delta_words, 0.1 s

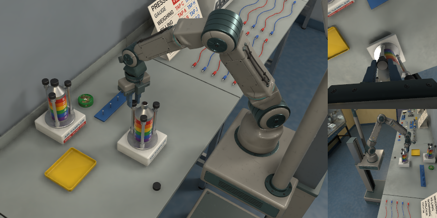R -32 1011 1029, 0 100 0, 78 0 63, 25. Base. Camera 1249, 6 71 70, 100 -8 0

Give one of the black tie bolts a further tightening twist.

R right 0 cw 18 close 25 B500500500
